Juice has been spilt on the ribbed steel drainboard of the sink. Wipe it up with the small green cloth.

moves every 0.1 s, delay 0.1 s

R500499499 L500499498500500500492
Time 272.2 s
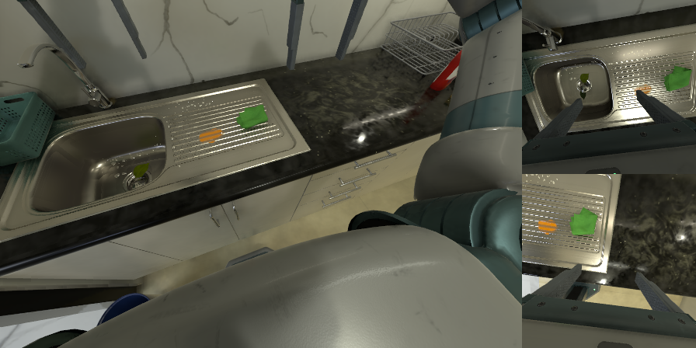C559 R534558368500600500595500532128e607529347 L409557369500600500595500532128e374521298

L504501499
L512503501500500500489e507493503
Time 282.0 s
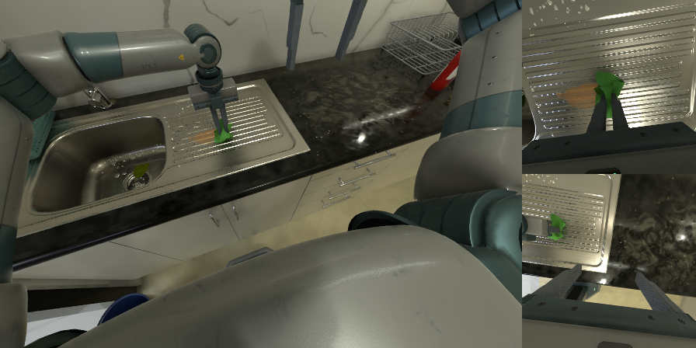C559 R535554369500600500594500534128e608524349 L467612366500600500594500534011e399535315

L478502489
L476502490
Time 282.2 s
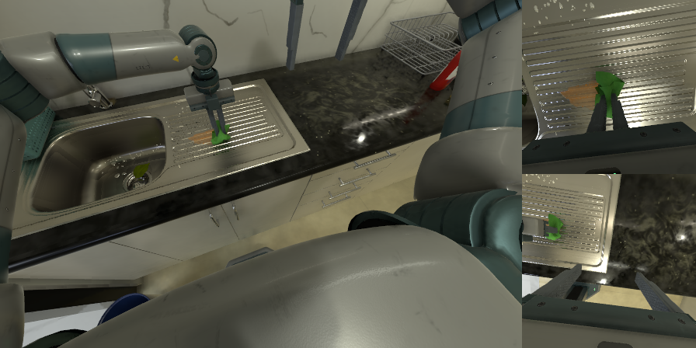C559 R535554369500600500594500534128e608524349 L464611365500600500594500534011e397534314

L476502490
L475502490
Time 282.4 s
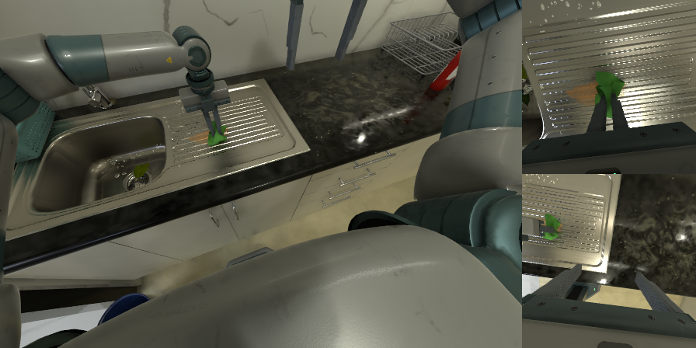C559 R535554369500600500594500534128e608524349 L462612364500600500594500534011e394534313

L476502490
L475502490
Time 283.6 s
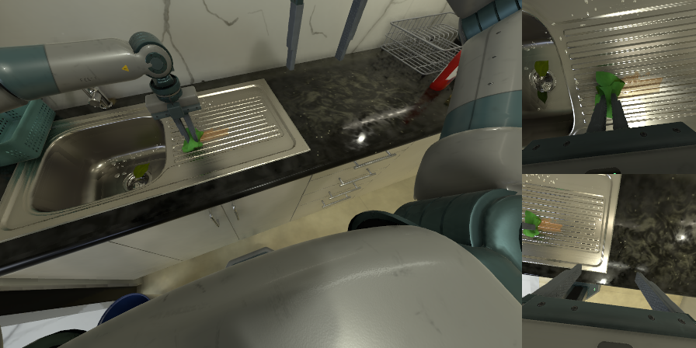C559 R535554369500600500594500534128e608524349 L441612356500600500594500534011e376535302

L481502492
L486502497
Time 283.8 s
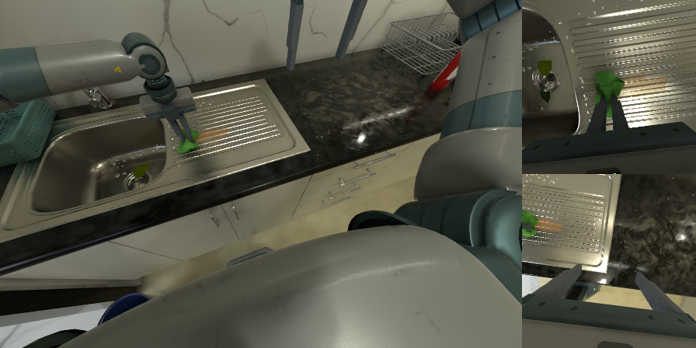C559 R535554369500600500594500534128e608524349 L438612355500600500594500534011e374535299

L493502504
L501502510
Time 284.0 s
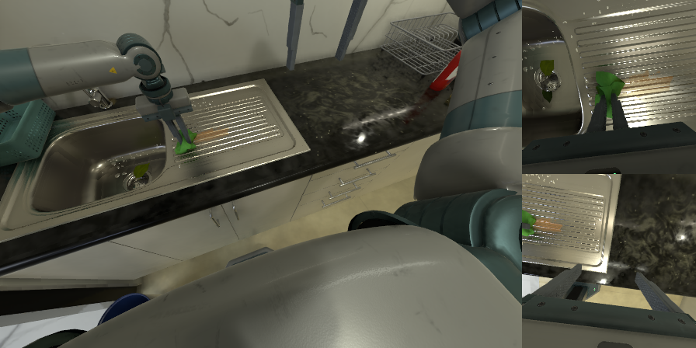C559 R534558368500600500595500532128e607529347 L434616355500600500594500533011e370540299

L508502514
L514502514
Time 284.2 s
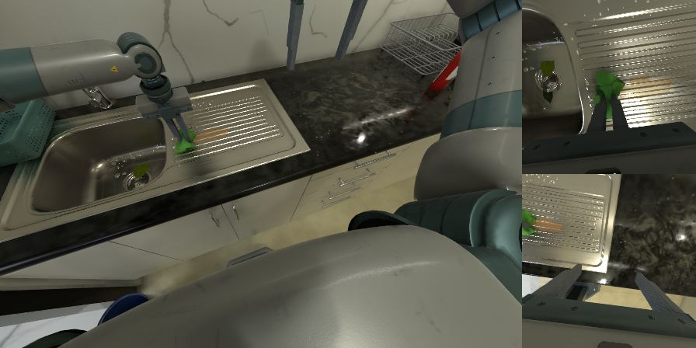C559 R534558368500600500595500532128e607529347 L434616356500600500594500533011e371540300

L518502512
L521502510
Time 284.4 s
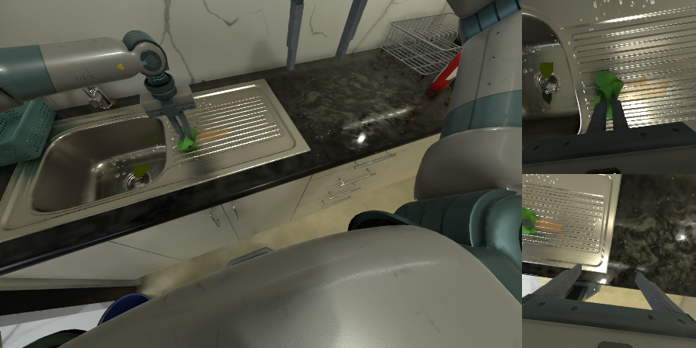C559 R534558368500600500595500532128e607529347 L437616359500600499594501533011e373540302

L522502508
L522502507
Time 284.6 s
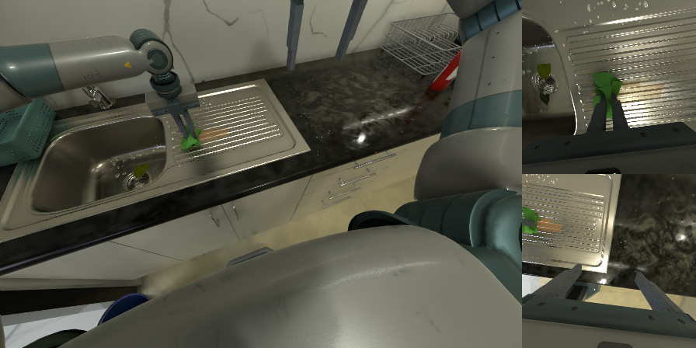C559 R534558368500600500595500532128e607529347 L440616360499600500594501533011e376540304

L522502507
L522502507
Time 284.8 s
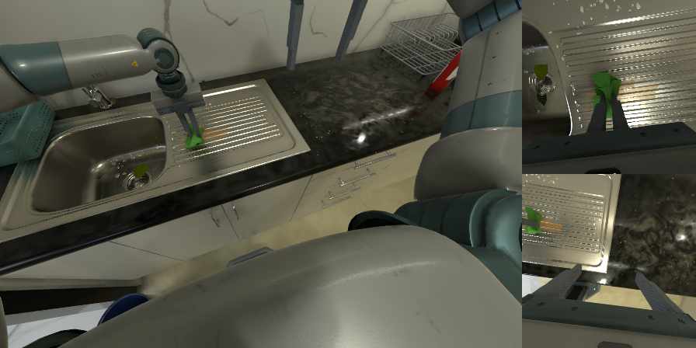C559 R534558368500600500595500532128e607529347 L443616361499600500594501533011e378540305

L523502507
L523502507
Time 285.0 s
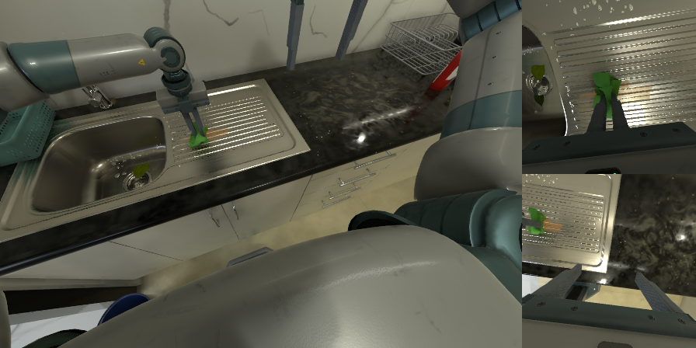C559 R534558368500600500595500532128e607529347 L446616362499600500594501533011e381540307

L523503507
L522503506
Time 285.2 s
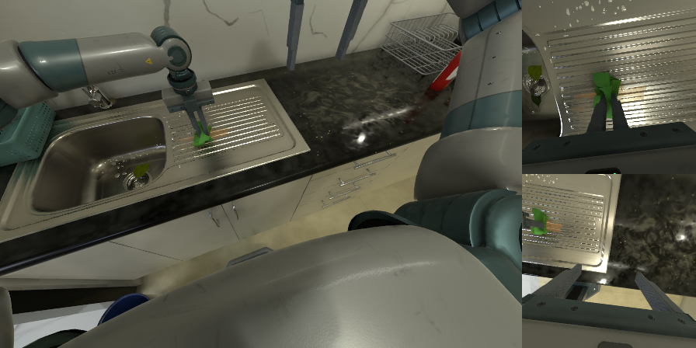C559 R534558368500600500595500532128e607529347 L449616364499600500594501533011e384540309

L522503506
L522502506
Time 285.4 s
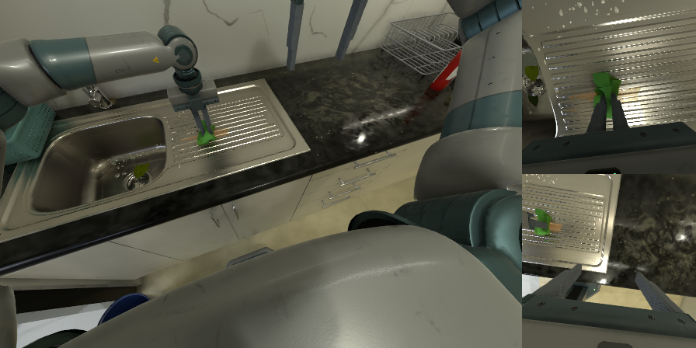C559 R534558368500600500595500532128e607529347 L453616365499600500594501533011e387540311

L523502507
L523502507
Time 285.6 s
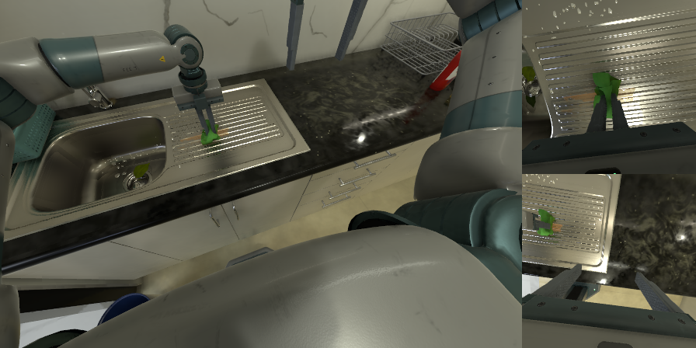C559 R534558368500600500595500532128e607529347 L456616366499600500594501533011e389541312

L523503507
L522503506
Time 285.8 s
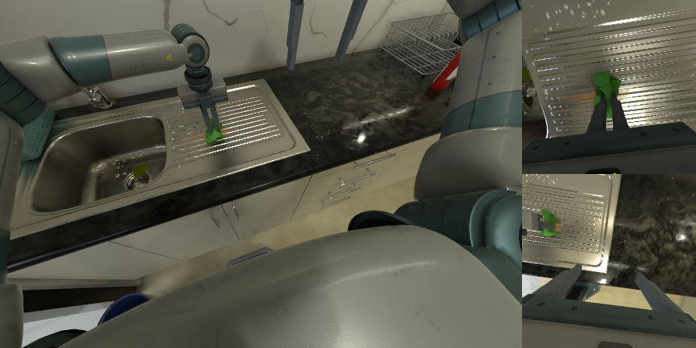C559 R534558368500600500595500532128e607529347 L459616367499600500594501533011e392541314

L522502506
L522502506
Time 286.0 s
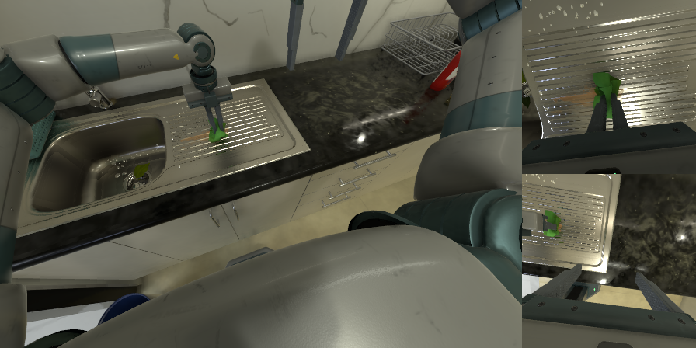C559 R534558368500600500595500532128e607529347 L462616368499600500594501533011e395541315

L523502507
L521503506
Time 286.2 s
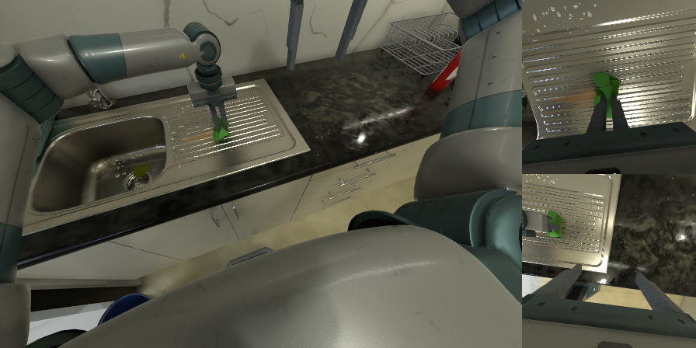C559 R534558368500600500595500532128e607529347 L466616369499600500594501533011e398541317

L518502505
L513502503
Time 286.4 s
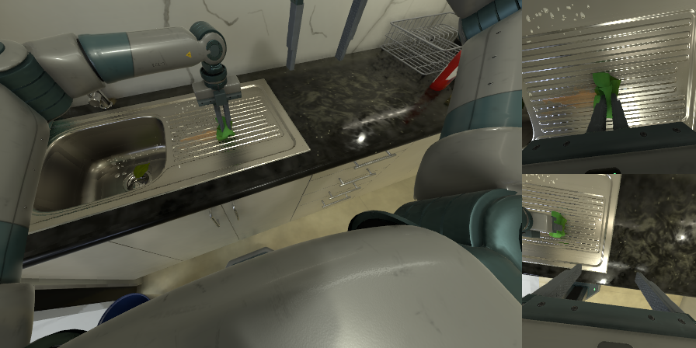C559 R534558368500600500595500532128e607529347 L469616370499600500594501533011e401541318

hold
hold
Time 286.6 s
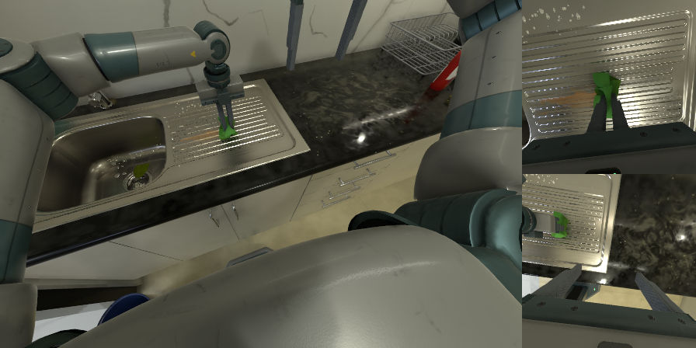C559 R535554369500600500594500534128e608524349 L472612371499600500594501535011e405537318

hold
hold
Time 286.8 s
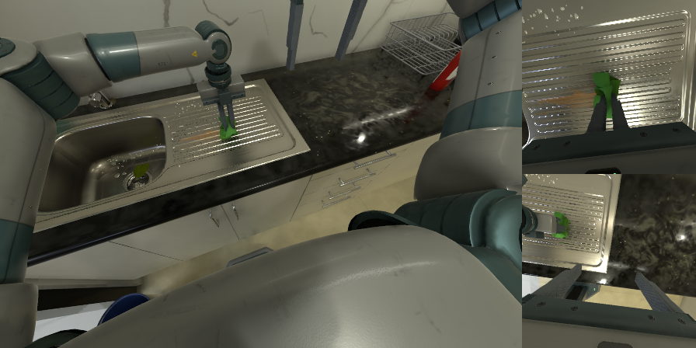C559 R535554369500600500594500534128e608524349 L472612371499600500594501535011e406537318

L500502500
L496502502
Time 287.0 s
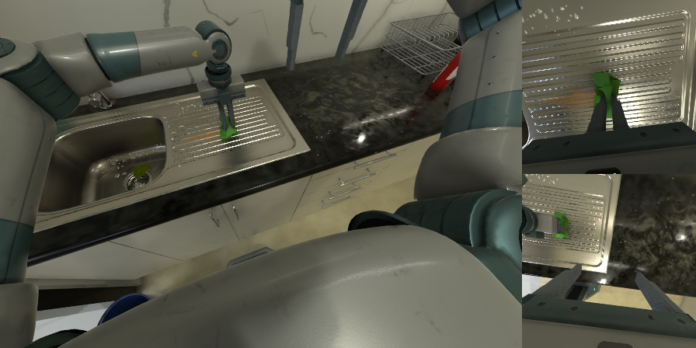C559 R534558368500600500595500532128e607529347 L471616371499600500594501533011e404541319

L491502505
L483502506
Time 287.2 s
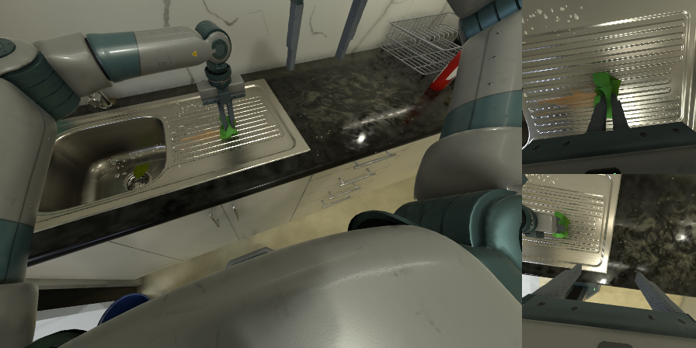C559 R535554369500600500594500534128e608524349 L472612371500600500594500534011e406537318

L477502504
L474502499
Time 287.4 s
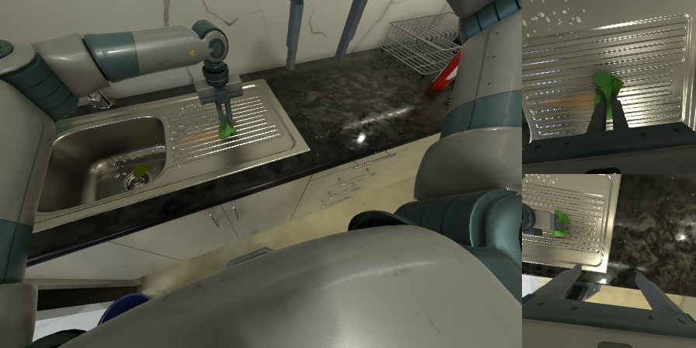C559 R535554369500600500594500534128e608524349 L470612373500600500594500534011e405537318

L473502495
L473502492
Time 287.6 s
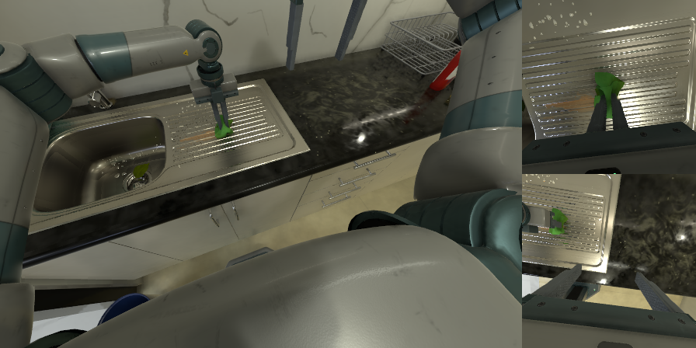C559 R535554369500600500594500534128e608524349 L466612373500600500594500534011e402537317

L473502490
L473502490
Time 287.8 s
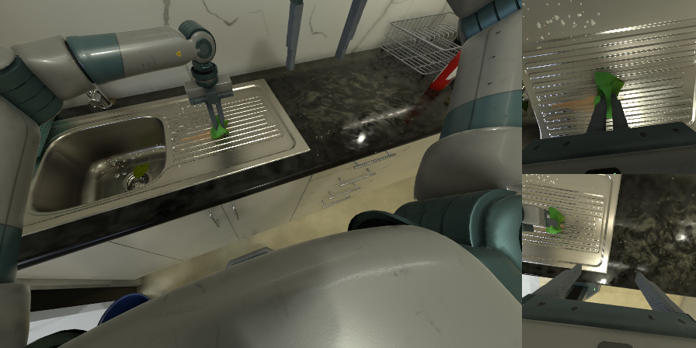C559 R535554369500600500594500534128e608524349 L462612372500600500594500534011e399537316

L473502490
L473502490
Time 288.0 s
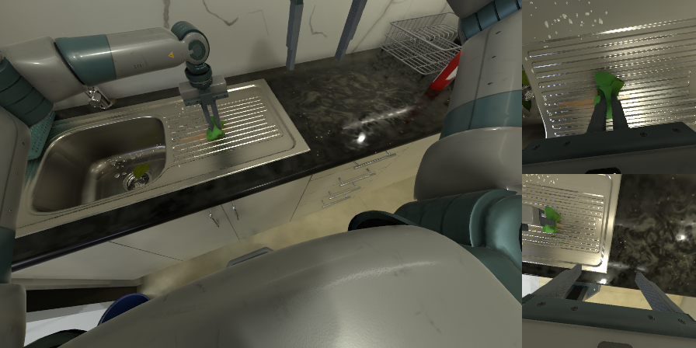C559 R535554369500600500594500534128e608524349 L459612370500600500594500534011e396537314

L473502490
L473502489
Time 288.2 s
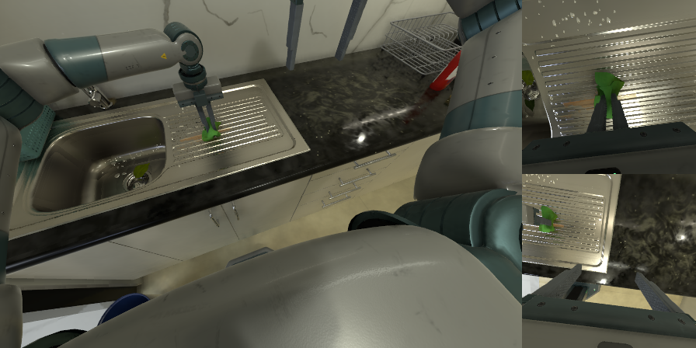C559 R535554369500600500594500534128e608524349 L455612369500600500594500535011e392537312

L474502489
L474502489
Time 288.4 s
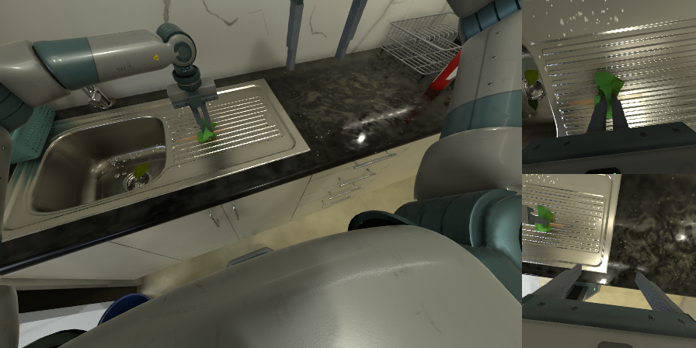C559 R535554369500600500594500534128e608524349 L451612368500600500594500534011e389537310

L474502490
L473502490
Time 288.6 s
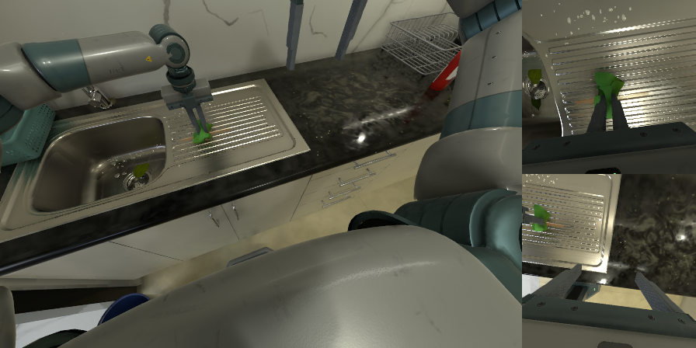C559 R535554369500600500594500534128e608524349 L449612367500600500594500534011e386537309

L473502490
L473502490
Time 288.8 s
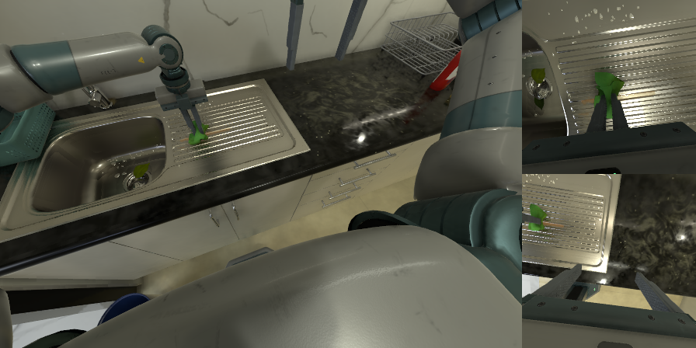C559 R535554369500600500594500534128e608524349 L444612365500600500594500534011e383537307

L473502490
L474502490
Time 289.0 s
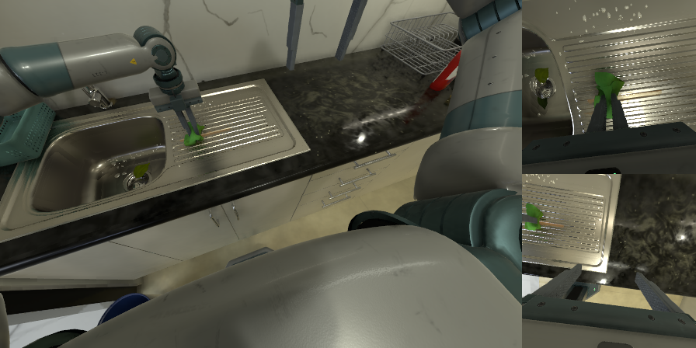C559 R535554369500600500594500534128e608524349 L440612364500600500594500534011e380537305

L474502490
L478502491
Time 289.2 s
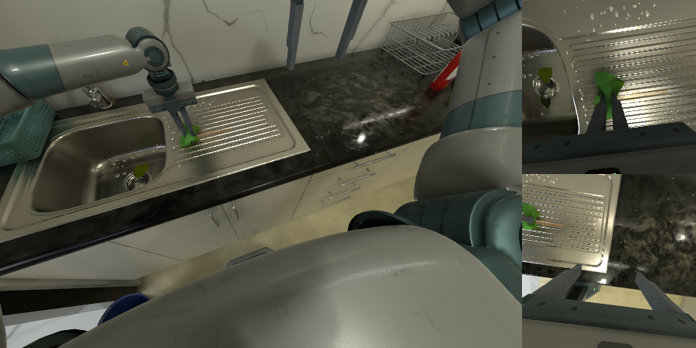C559 R535554369500600500594500534128e608524349 L437612363500600500594500534011e377537302

L483502492
L494502489
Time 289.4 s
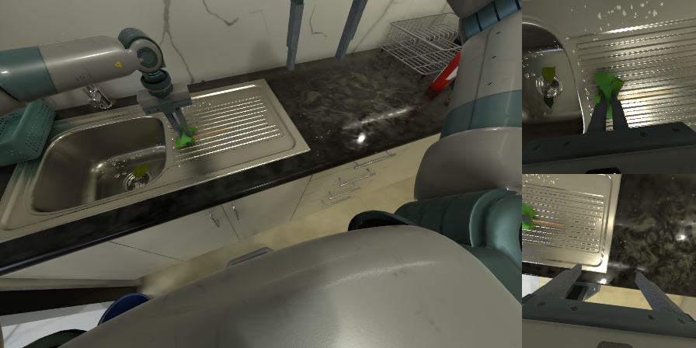C559 R535554369500600500594500534128e608524349 L433612361500600500594500534011e375538300

L504502486
L514502486
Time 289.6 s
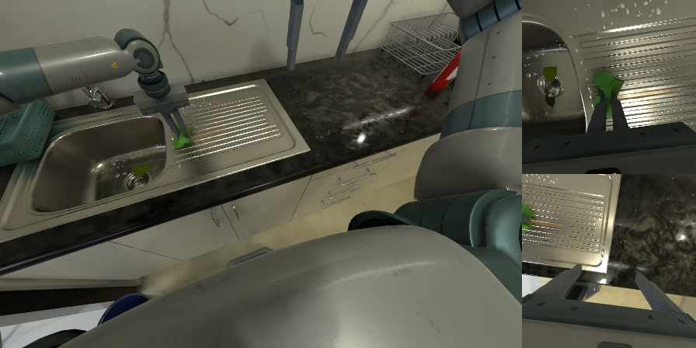C559 R534558368500600500595500532128e607529347 L431616361500600500594500533011e371542300

L522502489
L526502495
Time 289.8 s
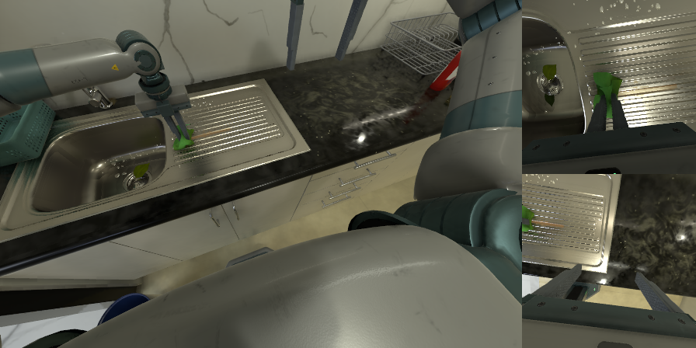C559 R534558368500600500595500532128e607529347 L433616358499600501594500533011e371542300

L528503500
L527503504
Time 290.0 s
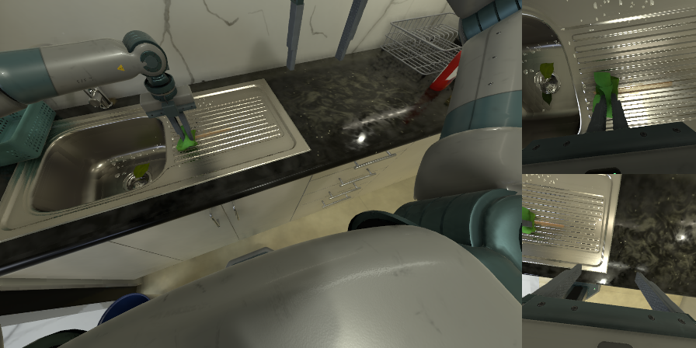C559 R534558368500600500595500532128e607529347 L436616358499600500594501533011e373542301

L527503506
L526502507
